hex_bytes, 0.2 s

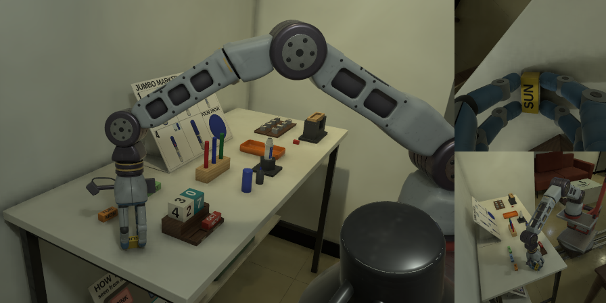R -185 515 741, 5 98 -17, -28 18 94, 19, tips 18 -17 147, 18 18 146, -18 18 146, -18 -18 146. Base. Camera 536, 2 37 93, 100 -5 0

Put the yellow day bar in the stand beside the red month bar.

800800800800800800FF48008727D68007687BE8007667BD80089C7BC800800800
